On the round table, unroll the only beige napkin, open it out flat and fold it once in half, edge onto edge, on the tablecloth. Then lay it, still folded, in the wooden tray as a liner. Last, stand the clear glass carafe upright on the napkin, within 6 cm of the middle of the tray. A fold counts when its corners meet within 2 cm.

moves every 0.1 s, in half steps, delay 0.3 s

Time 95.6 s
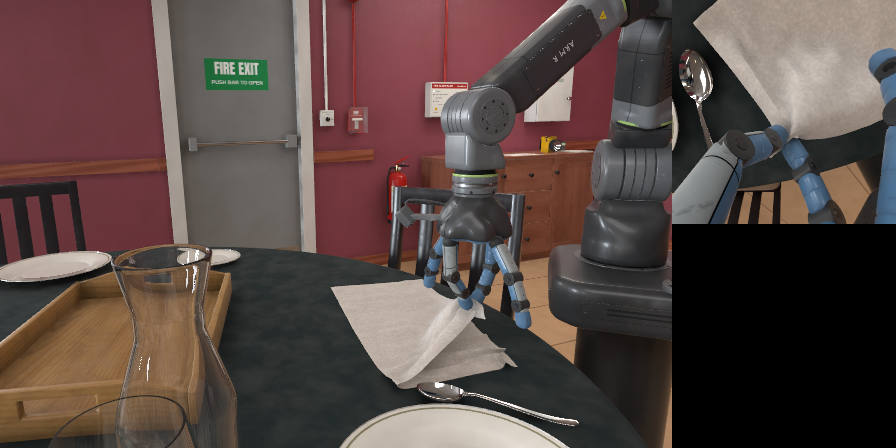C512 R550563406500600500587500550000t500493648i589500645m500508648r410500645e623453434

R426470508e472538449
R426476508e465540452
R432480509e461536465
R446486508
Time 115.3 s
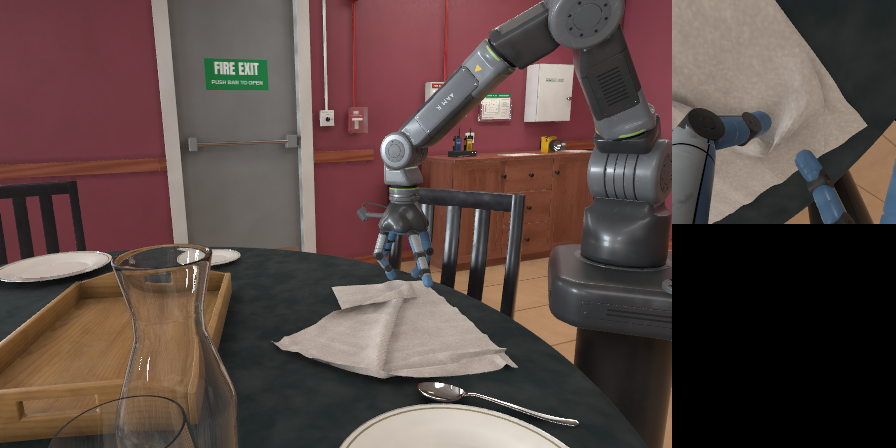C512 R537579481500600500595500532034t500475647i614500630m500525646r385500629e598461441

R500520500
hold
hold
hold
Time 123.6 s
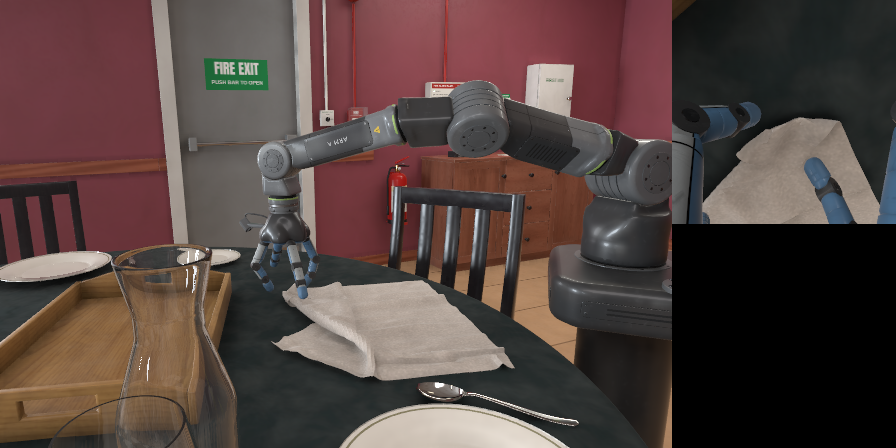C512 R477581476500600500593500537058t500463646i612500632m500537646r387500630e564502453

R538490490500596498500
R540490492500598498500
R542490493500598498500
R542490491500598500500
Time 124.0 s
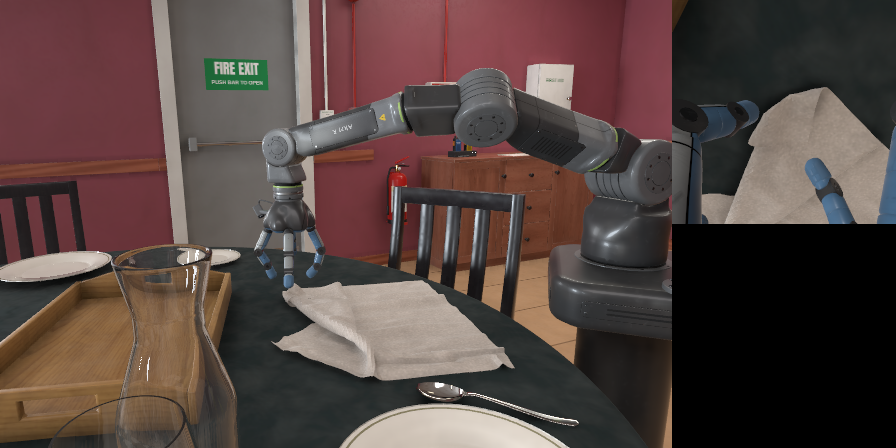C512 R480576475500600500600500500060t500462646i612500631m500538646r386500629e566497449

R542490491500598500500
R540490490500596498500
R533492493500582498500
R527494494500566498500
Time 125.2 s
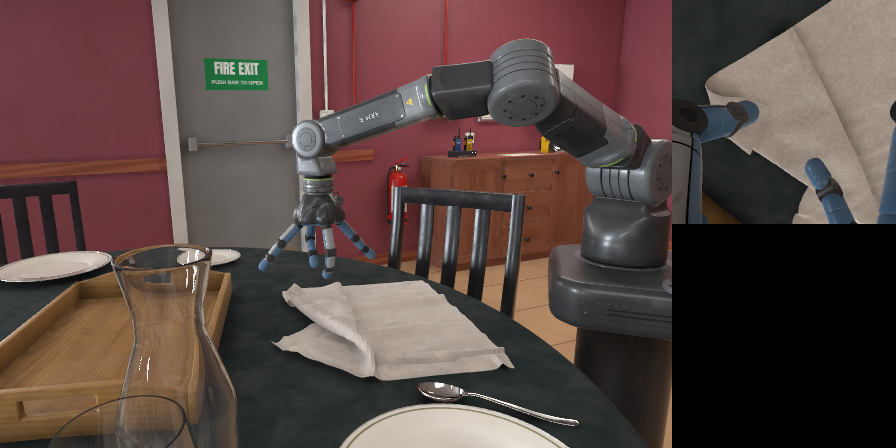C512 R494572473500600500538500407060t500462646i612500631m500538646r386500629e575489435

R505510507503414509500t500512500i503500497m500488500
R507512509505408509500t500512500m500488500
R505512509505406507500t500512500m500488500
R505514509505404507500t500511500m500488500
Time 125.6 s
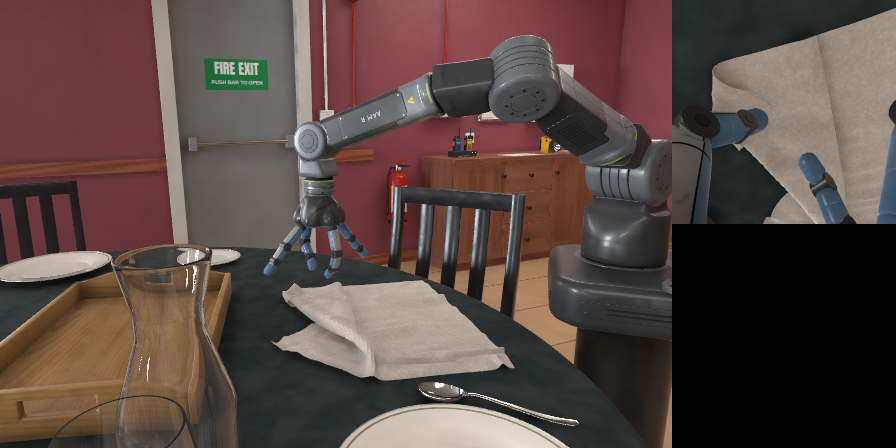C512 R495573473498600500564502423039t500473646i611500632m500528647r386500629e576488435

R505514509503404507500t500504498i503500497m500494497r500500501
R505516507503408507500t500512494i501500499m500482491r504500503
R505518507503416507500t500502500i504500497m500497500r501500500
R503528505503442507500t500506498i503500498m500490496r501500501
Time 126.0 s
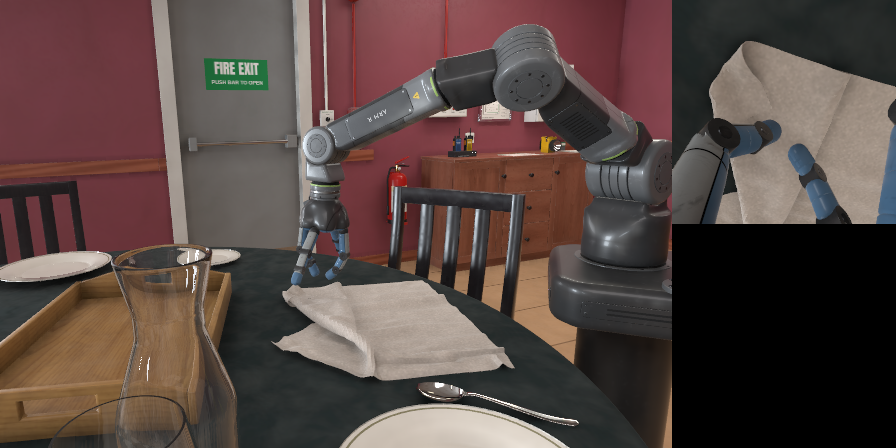C512 R495576475493600500595506470012t500487647i611500632m500515647r386500629e577483437

R501536504t500513492i499500500m500482488r500501500
R496540501t500499501i502500498m500501501r496500496
R490536500t500506497i500500499m500491495r499500499
R476524498t500496503i505500495m500506504r496500497
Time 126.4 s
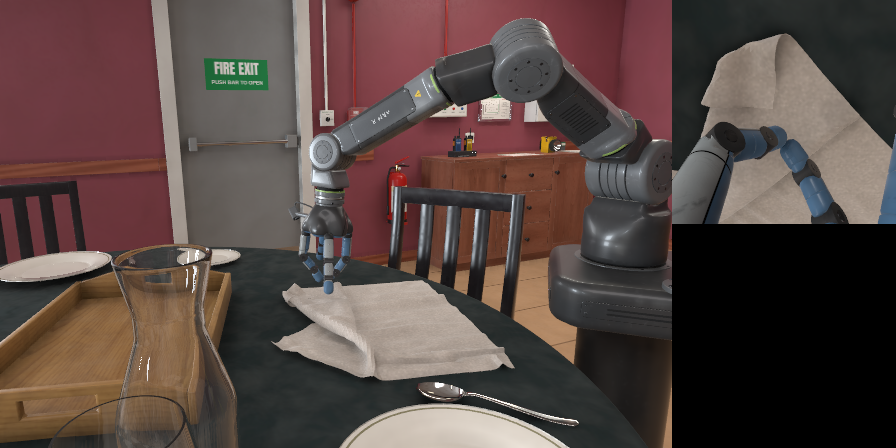C512 R496580476490599498598510514000t500493644i613500631m500506643r389500633e578480441

R462512494500500502500t500502499i504500497m500497499r499500499
R455504493t500497502i505500495m500505503r499500499
R450500494i504500496r498500498
R450500494500500502500i503500497
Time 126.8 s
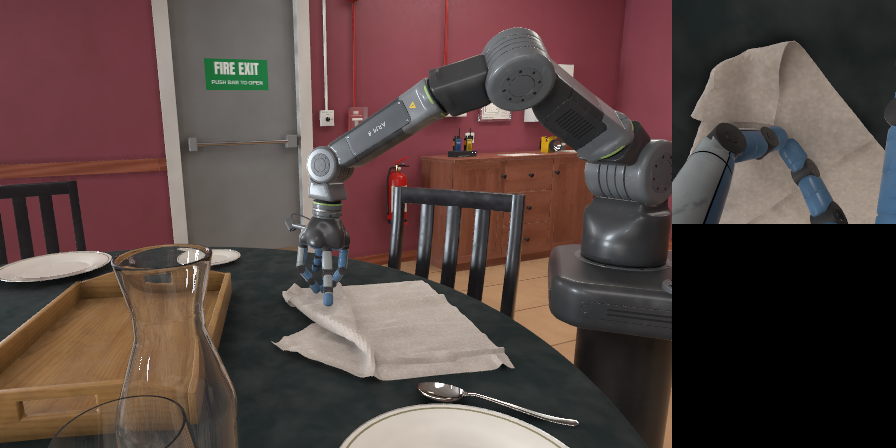C512 R493585476490599498598511516000t500492645i609500634m500507644r386500630e576483442

R450500494499500504500
R452500494
R450500494
R450500496499500504500
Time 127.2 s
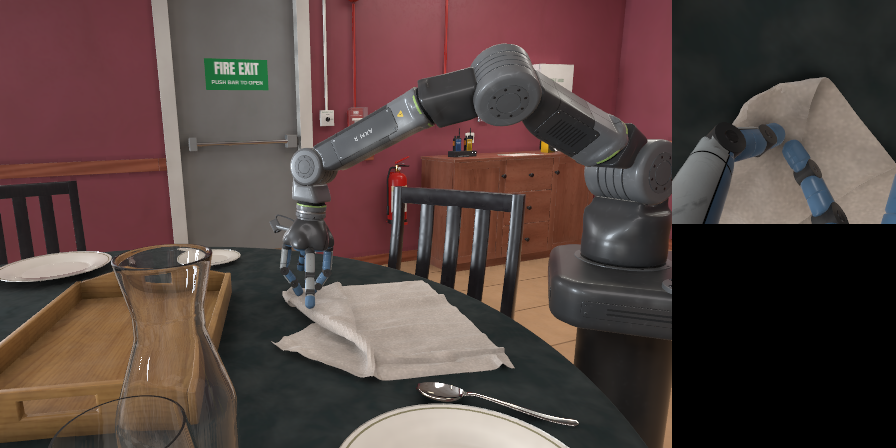C512 R485585475489599498598511516004t500490647i614500629m500510646r387500631e571489444

R450502494
R452502496499500506500
R452500494499500508500
R452498496498500510500
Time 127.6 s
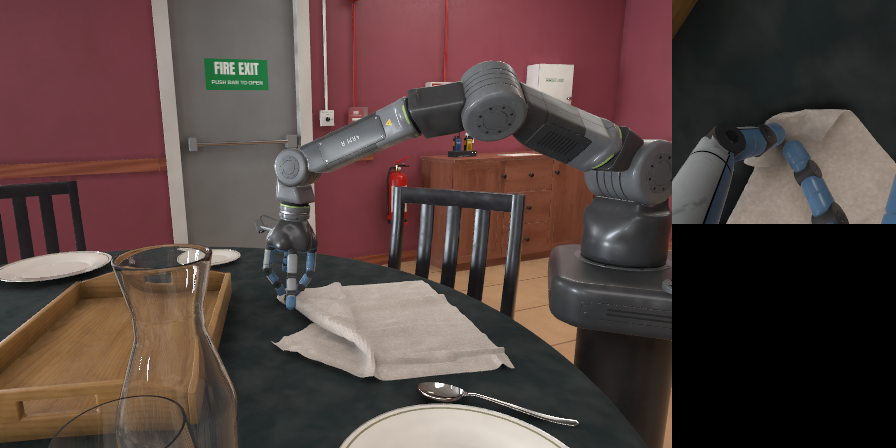C512 R476585474487599498598513516005t500490647i615500629m500510646r387500630e568495447

R450500494498500510500
R450500496498500510500
R452500496498500510500
R458492499499500508500
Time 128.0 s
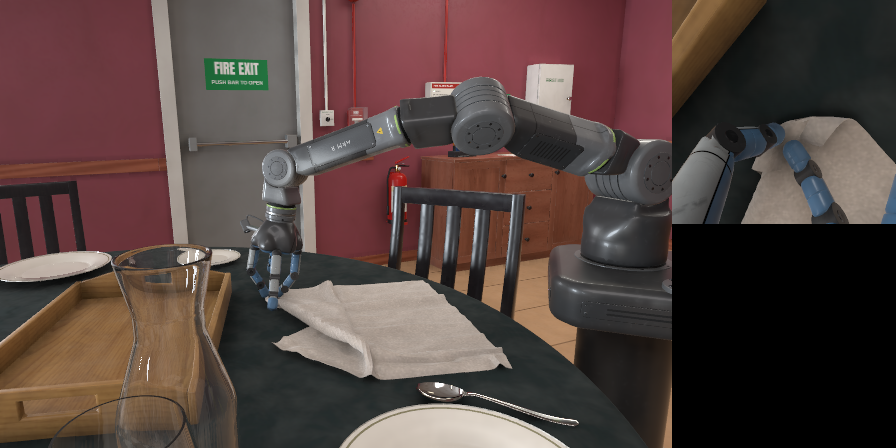C512 R468585473483598497597517516005t500490647i615500629m500510646r387500630e564501450

R464482500499500508500
R477468502
R489458504
R497466506
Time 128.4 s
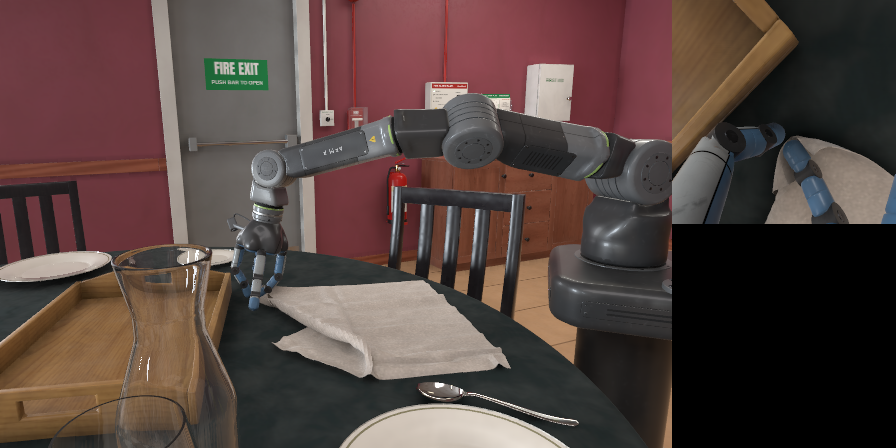C512 R460585472478598496596522516005t500490647i615500629m500510646r387500630e562507455

hold
hold
hold
hold
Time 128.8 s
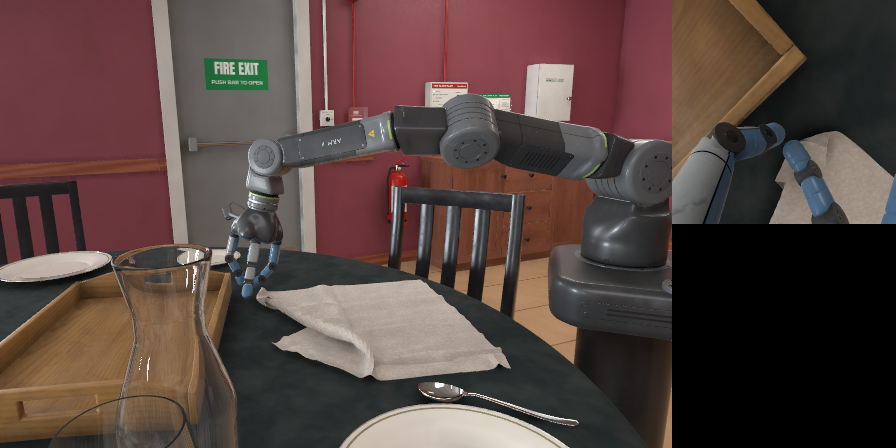C512 R458579473476597496596524516005t500490647i615500629m500510646r387500630e562507457

R511500482
R521498459500500498500
R537496423
R548496400501500496500
R557496384501500494500
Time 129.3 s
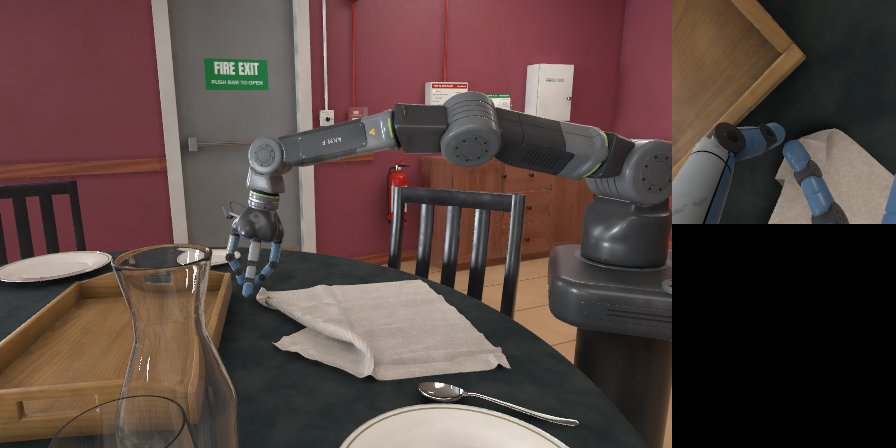C512 R459578472476597496596524515005t500490647i615500629m500510646r387500630e562506456

R562498378501500494500
R563498374501500494500
R563498374501500494500
R560500378501500494500
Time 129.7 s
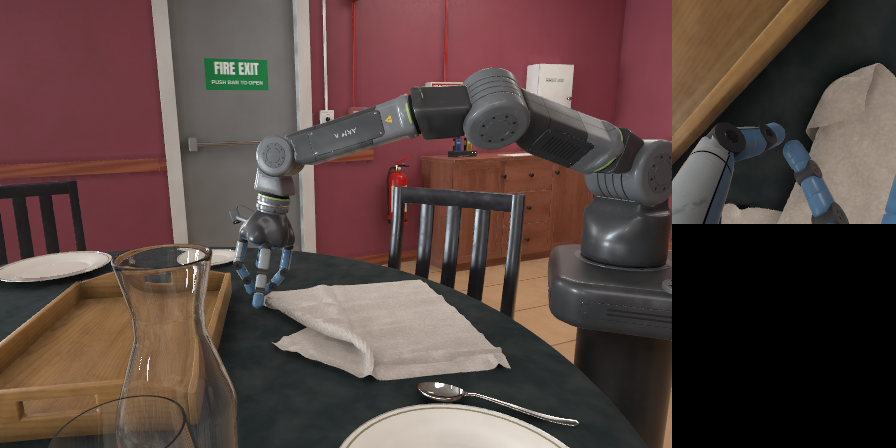C512 R467578455478598496596522516005t500490647i615500629m500510646r387500630e567498443

R557506386501500494500
R545522412
R528538442
R513546468500500498500
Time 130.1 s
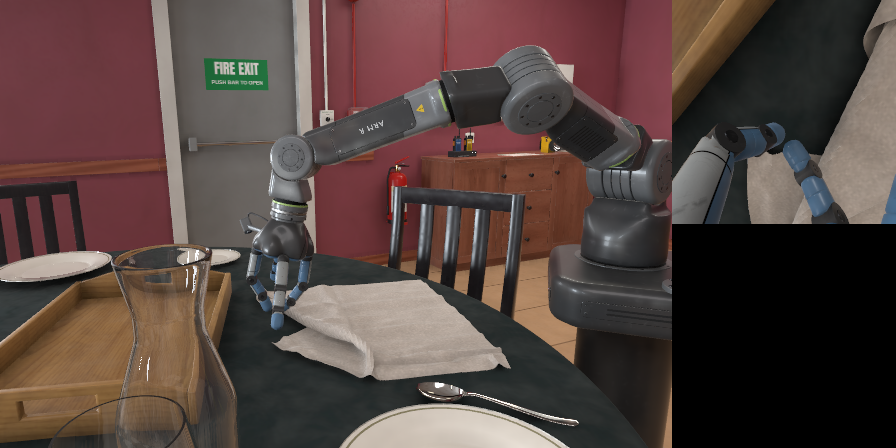C512 R478578433481598497597519516005t500490647i615500629m500510646r387500630e576492430

R507544481
R504530488
R499514492
R490504486500500502500
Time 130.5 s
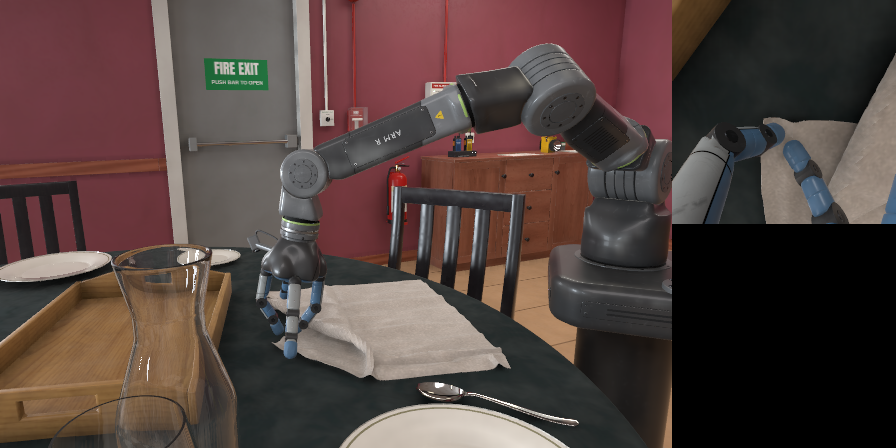C512 R483584423483598497597517516005t500490647i615500629m500510646r387500630e580493423

R482502475499500504500
R471502463499500506500
R467500454499500508500
R465500452499500508500m499502501
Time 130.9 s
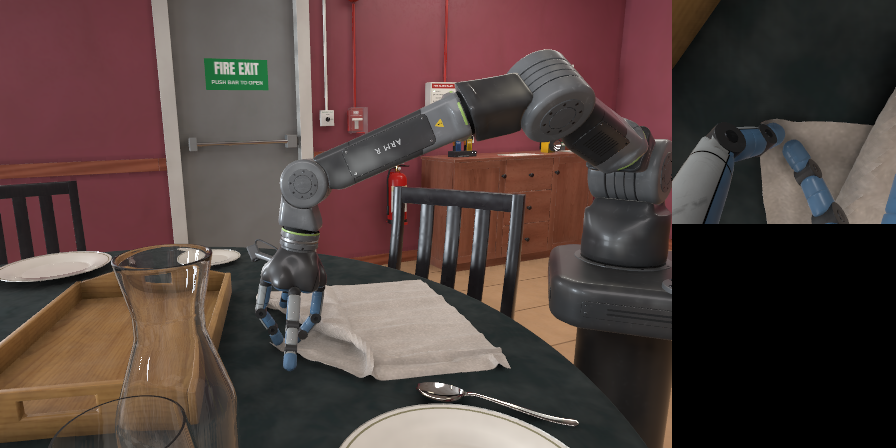C512 R482586421482598497597518516004t500490647i615500629m500509646r387500630e580495422

R466500450499500508500
R469502451499500508500
R472500447497500508500m499502502
R478500446497500508500
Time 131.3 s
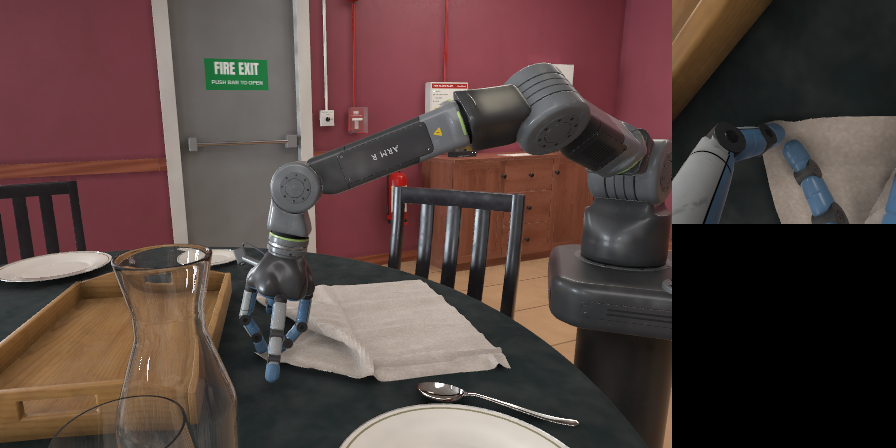C512 R476586413478598497596522516004t500490647i615500629m500510646r387500630e578499421

R480500446499500508500
R485502445499500508500
R489502444499500508500m500503501
R493502444499500508500
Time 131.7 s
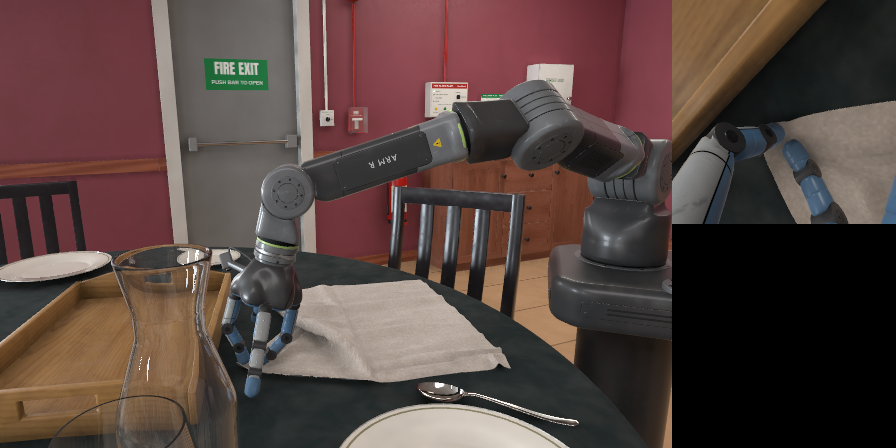C512 R472586404474597495595526515004t500490647i615500629m500509647r387500630e576505421

R493502444499500508500
R494502448499500508500m499503501
R495500455
R497500469499500504500
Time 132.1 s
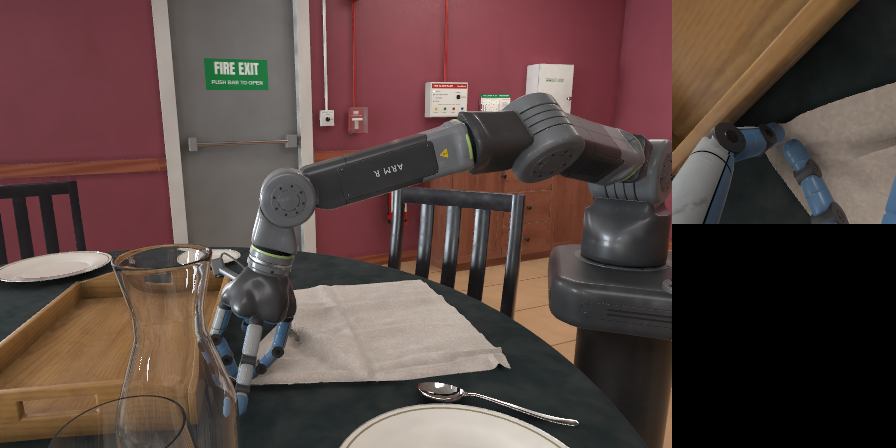C512 R470586395470595495594530515004t500490647i615500629m501509646r387500630e576509419

Rm499504502
hold
Rm499503501
R500502500
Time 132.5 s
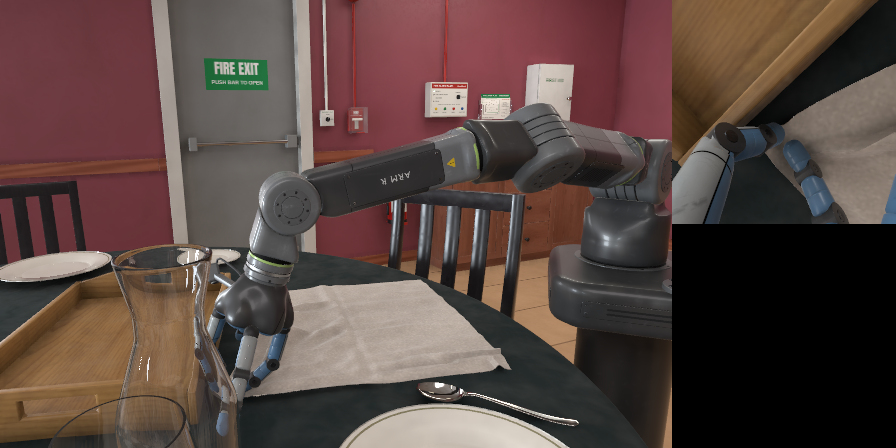C512 R469586388467594495593533515005t500490647i615500629m500510646r387500630e576513418

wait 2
Re499490504
Re497488508
R500498500e496482510
R510478502e510462500
R524456504500498500500m499503502
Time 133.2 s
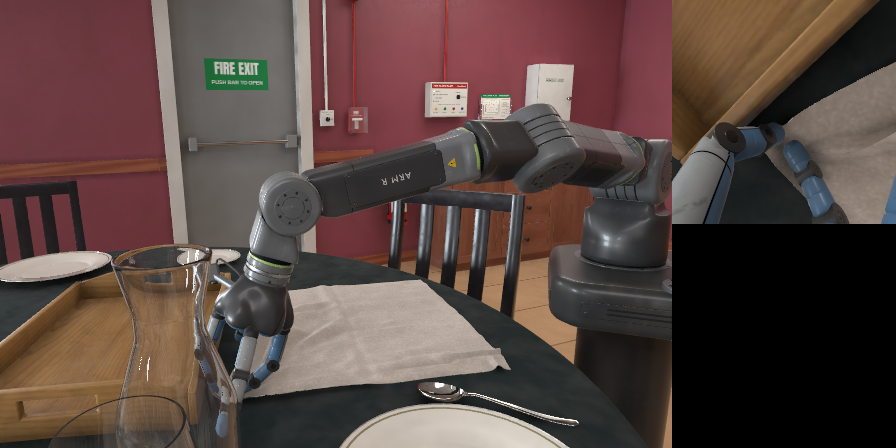C512 R469586388467594495593534515005t500490647i615500629m500511646r387500630e576513418

R555452509503490496500m500500501
R585464516503480492500m501498499
R612482522506472489500
R628494525508466487500
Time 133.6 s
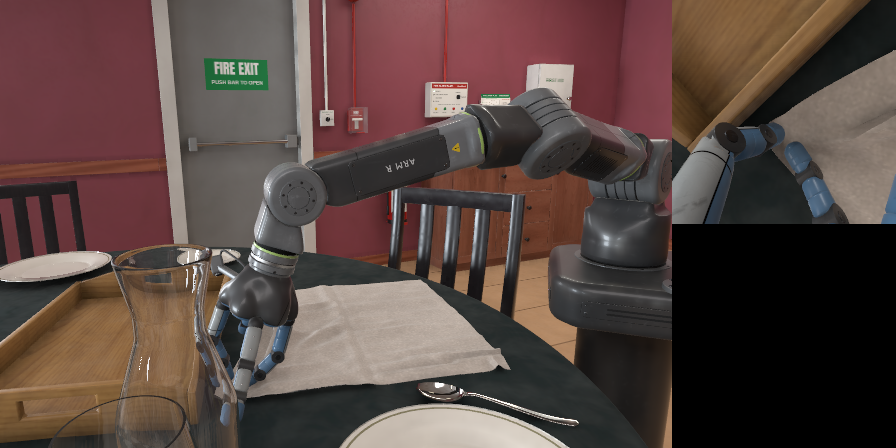C512 R471582388467594494593534516008t500490647i615500629m499513648r387500630e577508418

R638498526510464485500m500499500
R640500526510464485500
R640500526511464483500
R638500526509464483500
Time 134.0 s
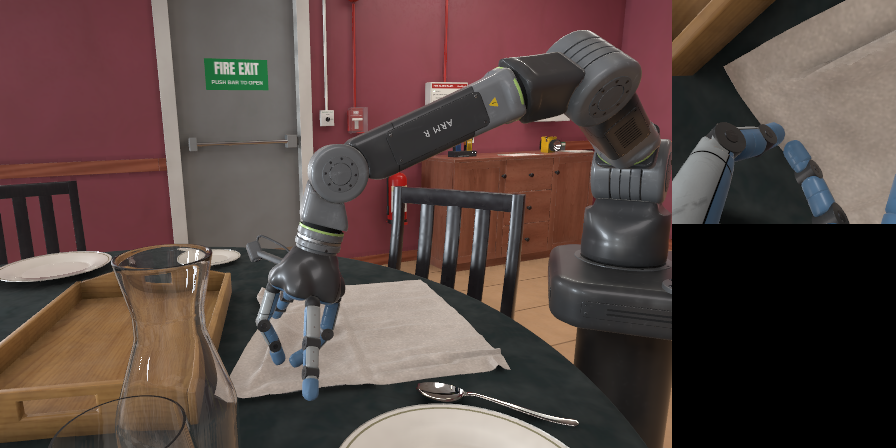C512 R490578392473596492591528532006t500489647i615500629m500511647r386500630e589490414

R637500528509464483500
R637500528508464485500
R640500526510464485500e558436542
R638500526511464483500e558442544
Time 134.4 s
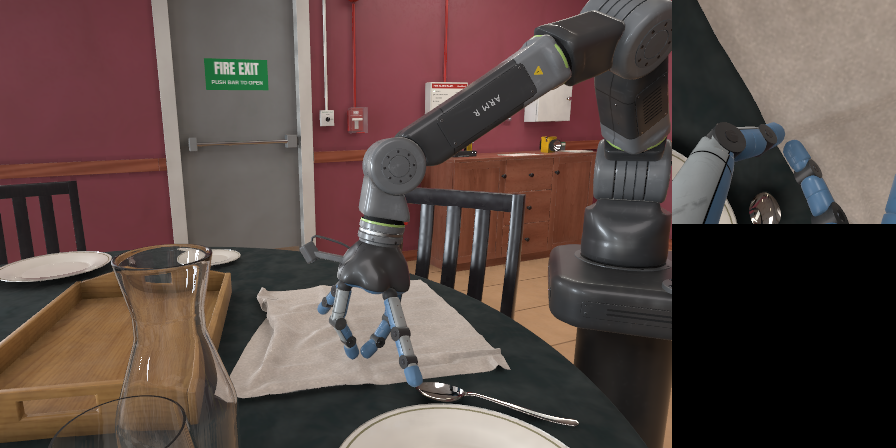C512 R514578396483598493583518552005t500489647i615500629m500510647r386500630e602475416

R636500526511462483500
R634500525511462483500
R614512522508470487500e534466538
R585530516506482491500
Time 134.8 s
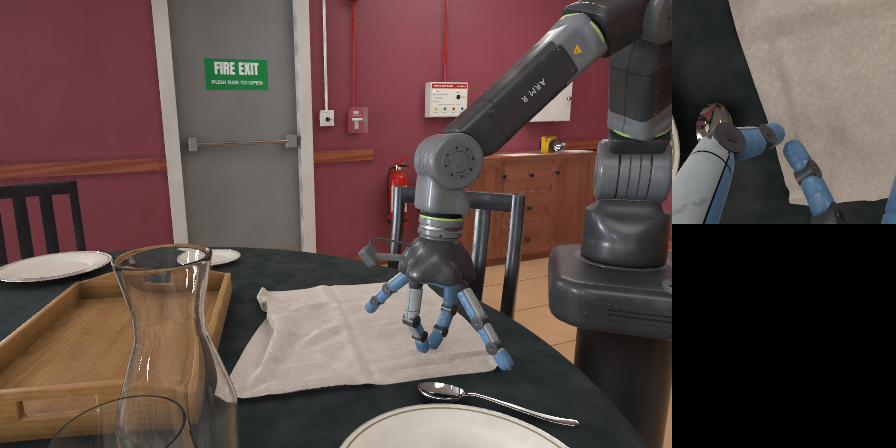C512 R539578401493600496571508570005t500489647i615500629m500510647r386500630e613463423

R553542511
R532544505
R516532503
R508518501
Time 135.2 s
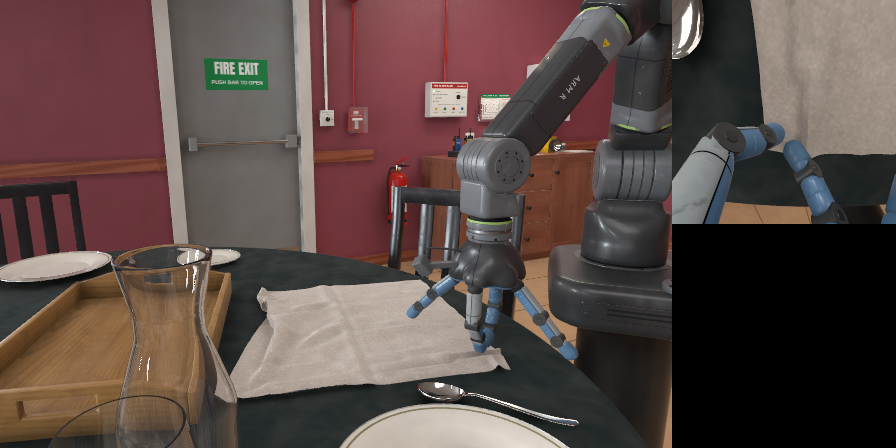C512 R557581405500600499559501581005t500489647i615500629m500510647r386500630e620456430

R511506498
R519502493
R528500488e508490513
R534500487e508490515
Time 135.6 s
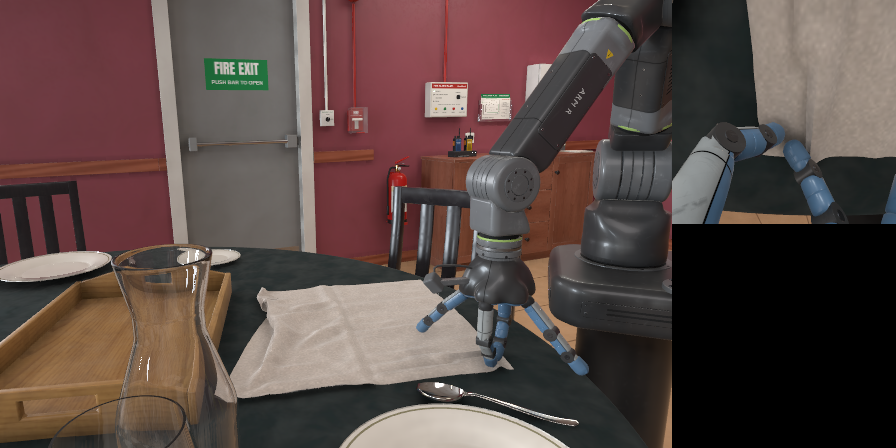C512 R560586405500600500558500581005t500490647i615500629m500510647r386500630e620458428

R536500488e507488517
R539500486e512490514
R537500486e510492512
R532500487e511492510
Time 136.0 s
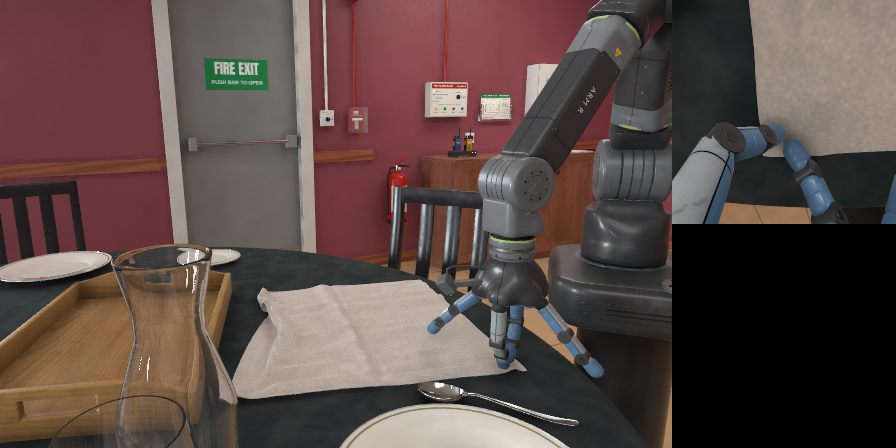C512 R565586403500600500559500581005t500490647i615500629m500510647r386500630e621456430

R522500491e507494507
hold
R504500499
hold
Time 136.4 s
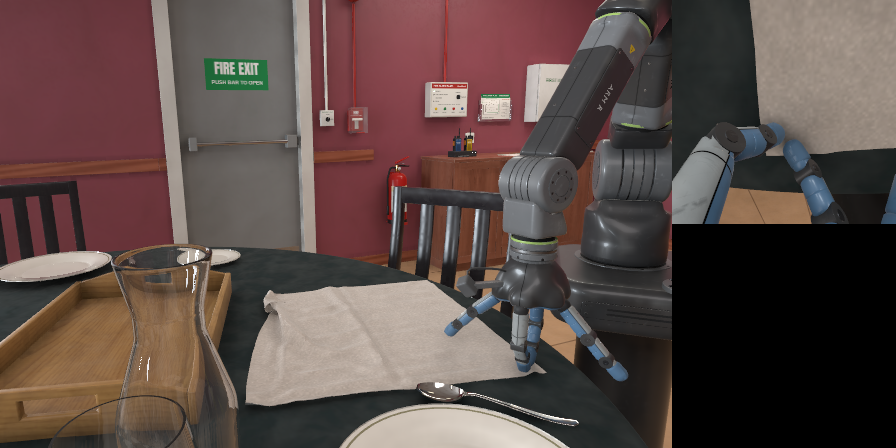C512 R571586401500600500559500581005t500490647i615500629m500510647r386500630e623455432

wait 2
R490478500
R475456504500502500500e514492512
R445452526500510502500e507494509
R421466548497518504500e494502499
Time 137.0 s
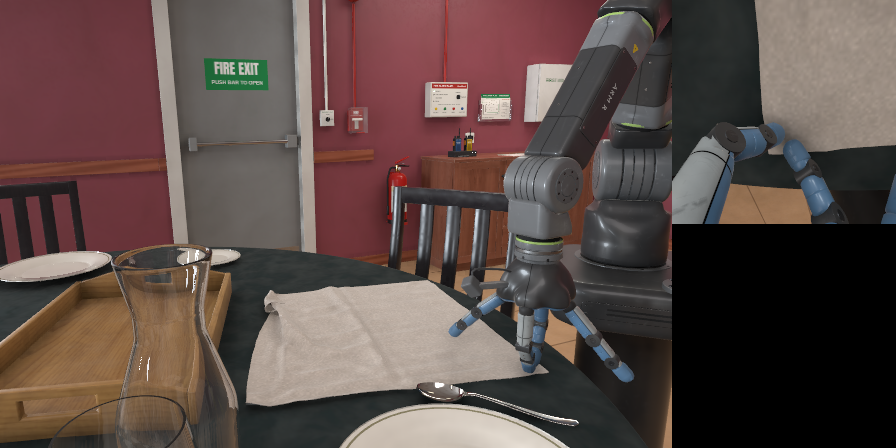C512 R572586401500600500559500581005t500490647i615500629m500510647r386500630e623454432

R401484571497524504500e476512488
R394494580497528504500e467520477
R393498586497528504500e461528467
R391498586497530506500e452530472
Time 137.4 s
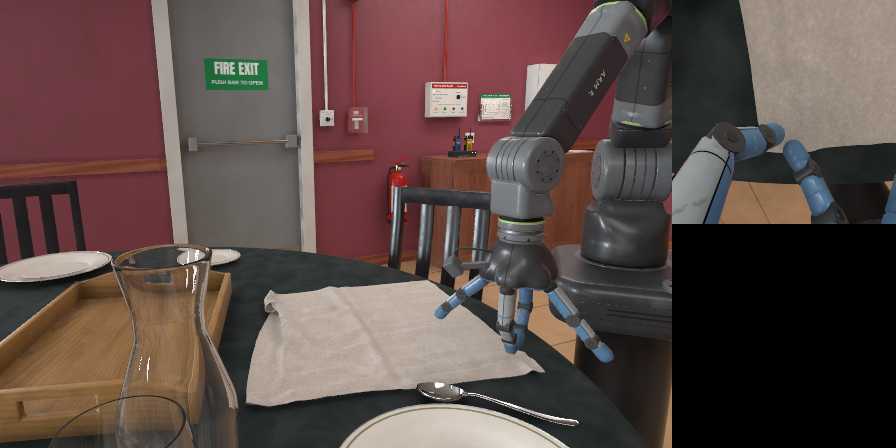C512 R565579404499600499562501578005t500490647i615500629m500510647r386500630e624453434

R391498586497528506500
R391498586497530506500
R393500586499528506500
R393500586499530506500
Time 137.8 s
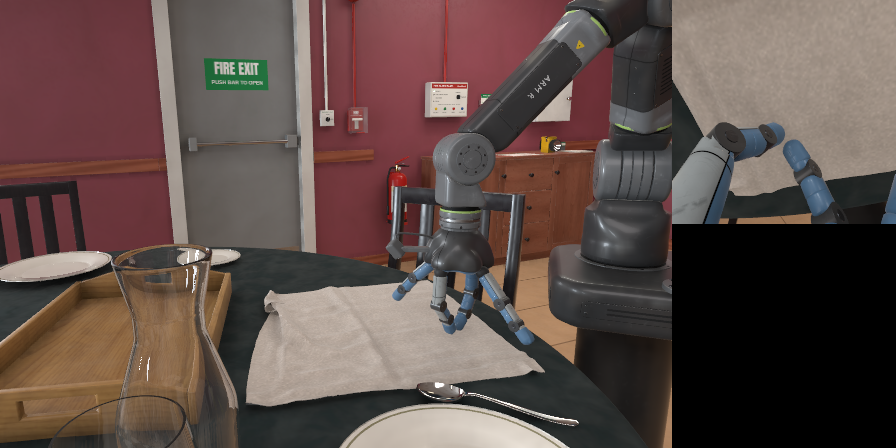C512 R546579418497600498574504567005t500490647i615500629m500510647r386500630e618457429

R393500586497530506500
R393498586497530506500
R393498586497528506500
R393500584497528506500
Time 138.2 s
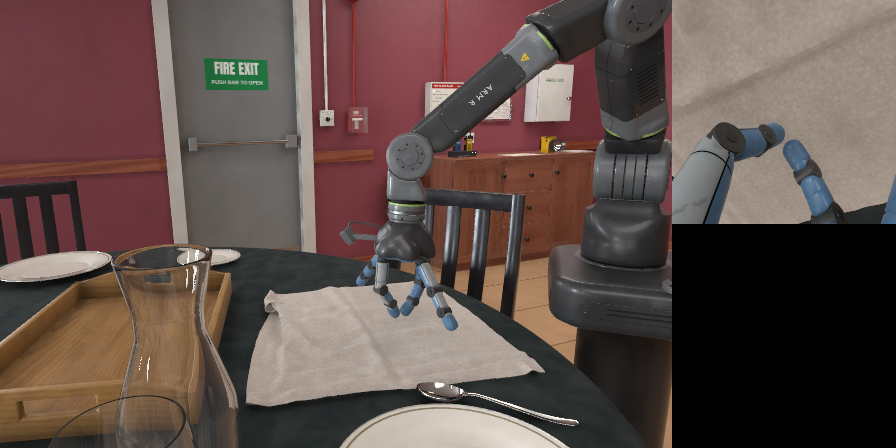C512 R527578433494600497585507553005t500490647i615500629m500510647r386500630e606463429

R393500586497528506500
R393500584497528506500
R396502583497530506500
R402506578497528506500
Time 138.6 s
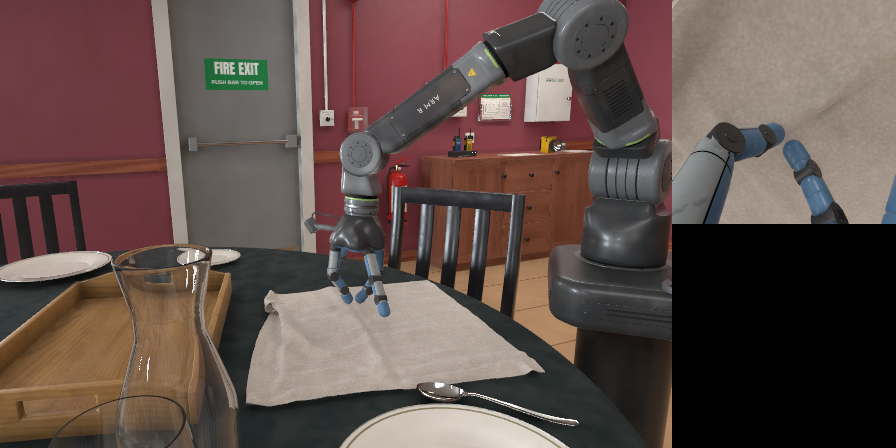C512 R508578448491600497593510537005t500490647i615500629m500510647r386500630e592471432

R428520559499520504500
R454534537
R471538518
R476532512500500502500
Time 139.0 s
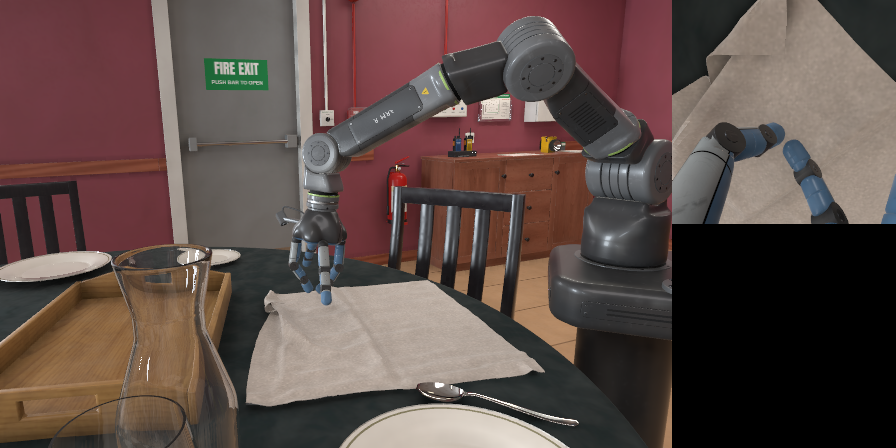C512 R490578462488599497597513520005t500490647i615500629m500510647r386500630e578481438

R470520509
R464510510499500504500
R458504509
R458500509499500504500
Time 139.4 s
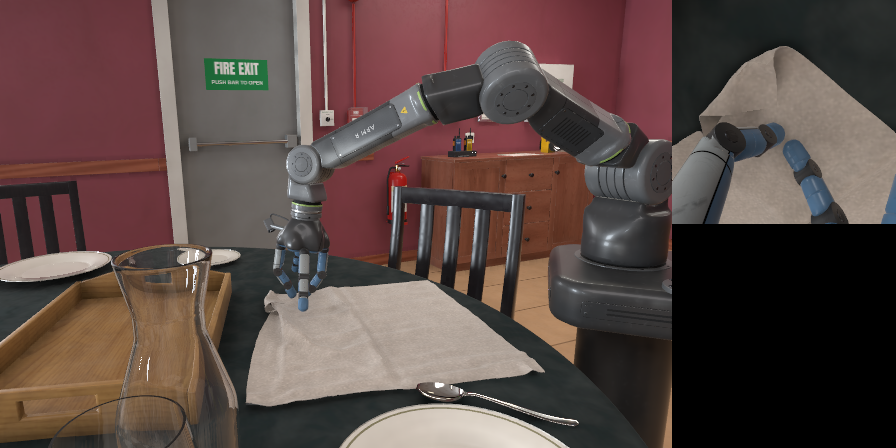C512 R483584467487599498598513516005t500490647i615500629m500510647r386500630e572489442

R456502509
R456500509499500504500
R456500509
R458500509499500504500
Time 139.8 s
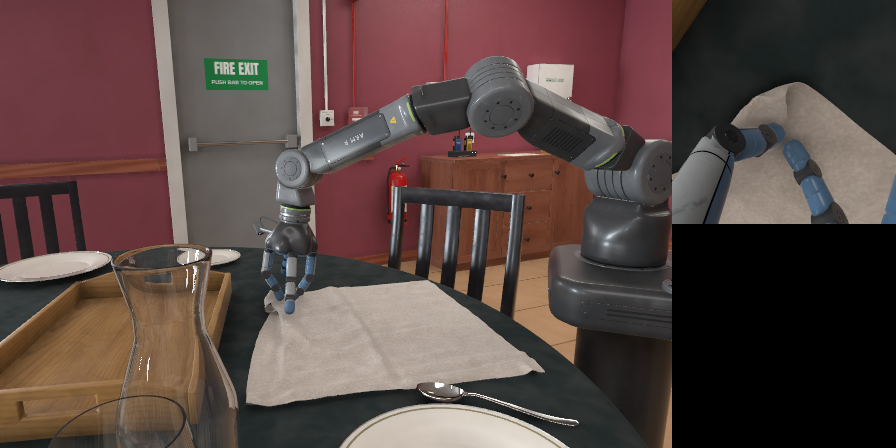C512 R476585469485599497598515516005t500490647i615500629m500510647r386500630e569494445

R457500513499500506500
R457500513499500508500
R457500513498500510500
R457500513498500510500
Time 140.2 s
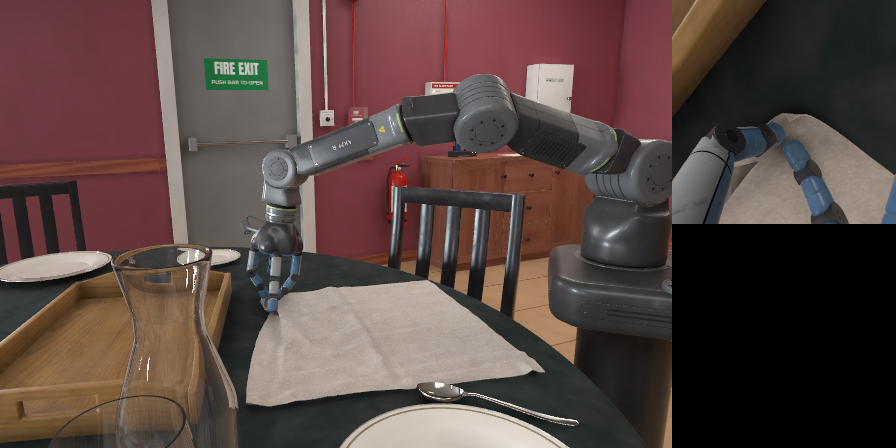C512 R469585470484599497597516516005t500490647i615500629m500510647r386500630e565501450

R459500514498500510500
R459498514498500510500
R466490513498500510500
R473478514499500508500
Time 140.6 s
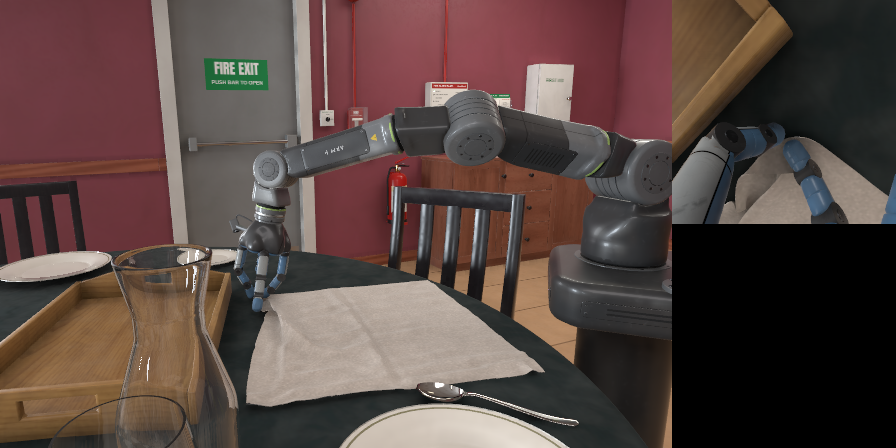C512 R461585472479598496596521516005t500490647i615500629m500510647r386500630e562507455

R484464512
R494456509
R499466506
hold
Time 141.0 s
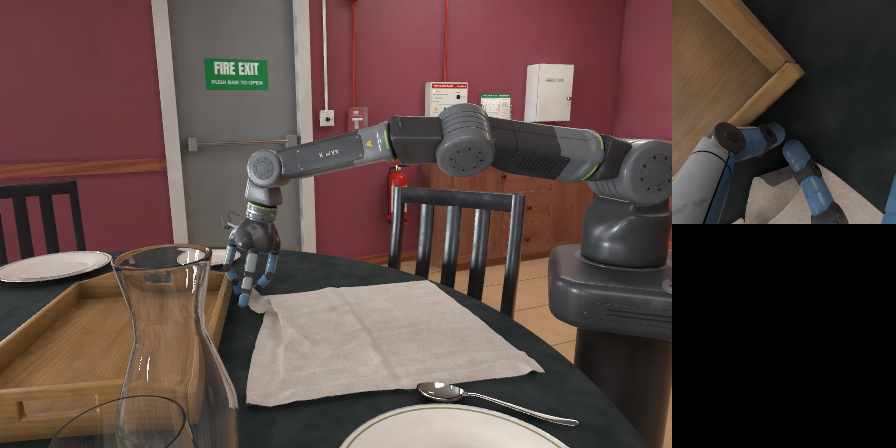C512 R455584475474596496595526515005t500490647i615500629m500510647r386500630e560511460

hold
hold
hold
hold
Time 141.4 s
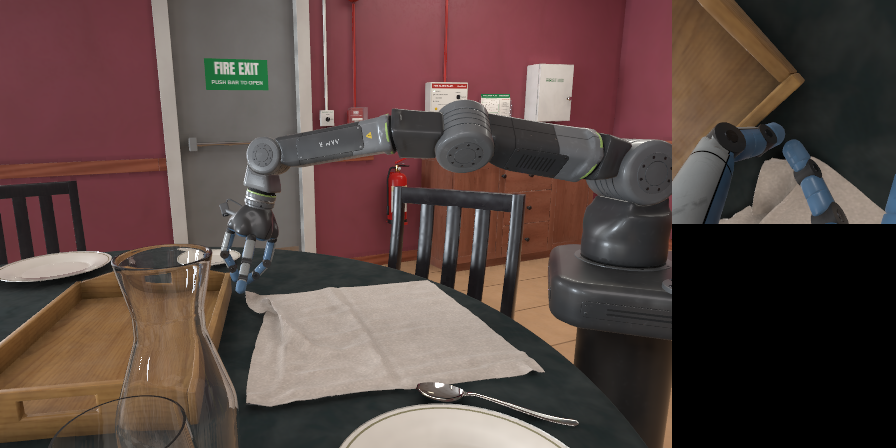C512 R454578476473596495595527515005t500490647i615500629m500510647r386500630e561510461

hold
R503500496
R516504486500500498500
R531506471501500496500
R547510459501500494500
R552514456501500492500
R538524464
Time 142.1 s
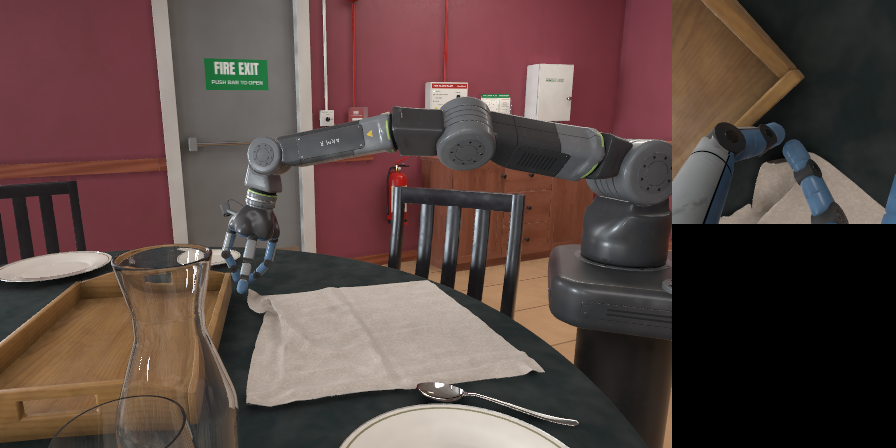C512 R456578475474596495595527515005t500490647i615500629m500510647r386500630e561508460

R516532476501500494500
R496536489
R484534497
R486524502
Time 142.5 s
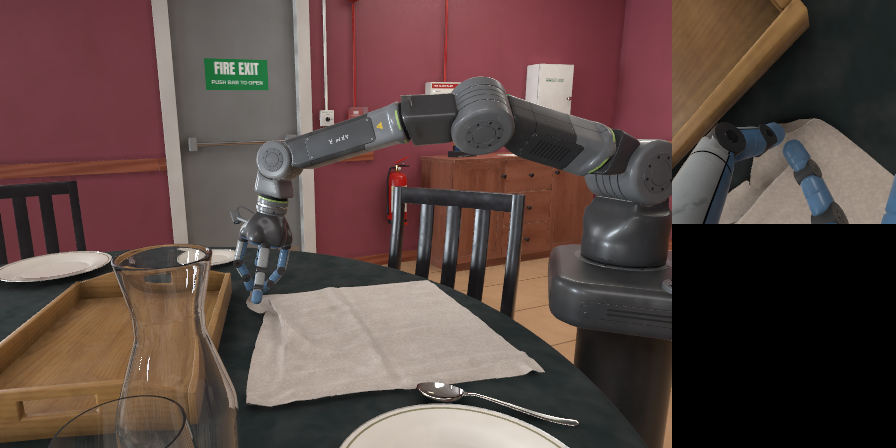C512 R463581468477597496596523515005t500490647i615500629m500510647r386500630e564501450

hold
R489504508500500502500
R481504517499500504500
R474502526499500506500m500502501
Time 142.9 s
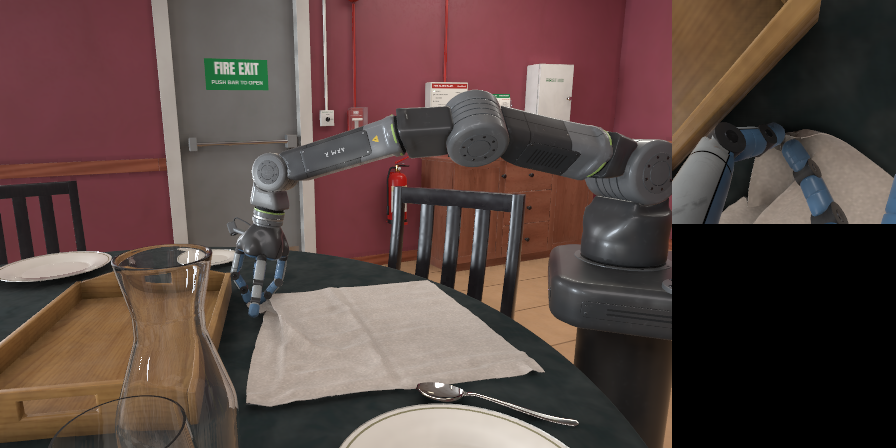C512 R461586467478598496596522515004t500490647i615500629m500509646r386500630e563506452

R473502528499500506500m501503501
R473502528499500506500
R474502524499500506500m501504501
R481502517m501504502
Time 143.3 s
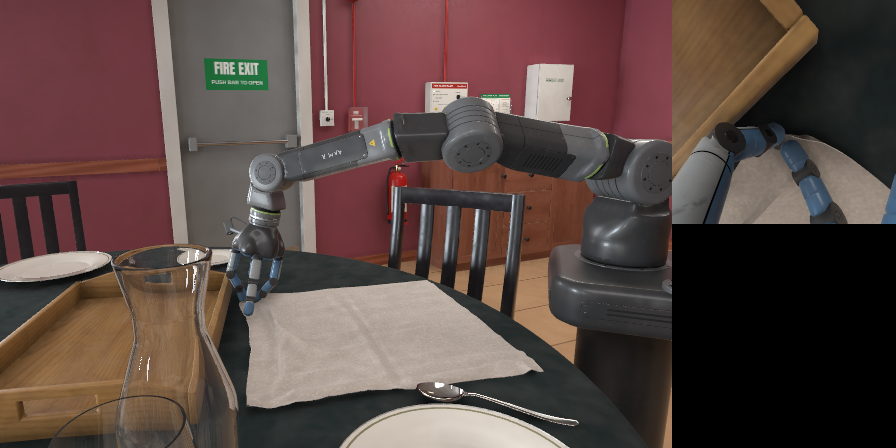C512 R458586470476597496596524515003t500490647i615500629m499508646r386500630e562509455

hold
hold
Rt500497501m502503502
hold
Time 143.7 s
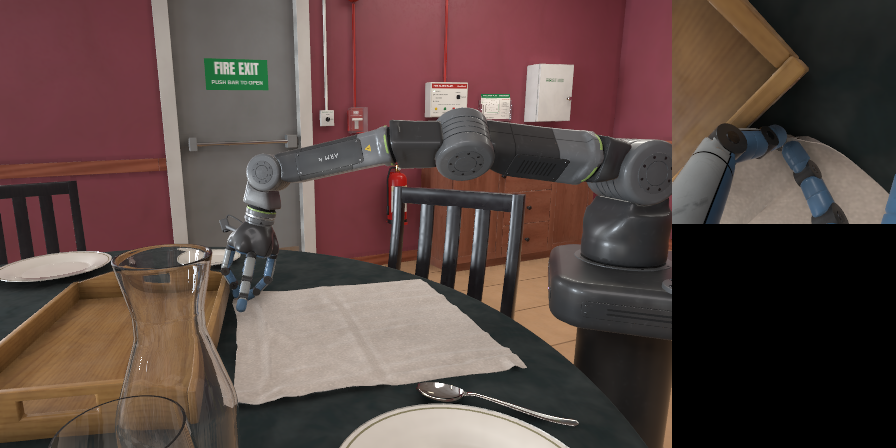C512 R454586474473596495595527515002t500492646i615500629m499510646r386500630e560513460

Rm502504502
R500502500t500494501m502506502
R502486500t500488501m502513502
R505466497500502500500t500481501m502521502
R520454487497522493500t500479501m501523501
R540456476496548485500t500483500m499509499
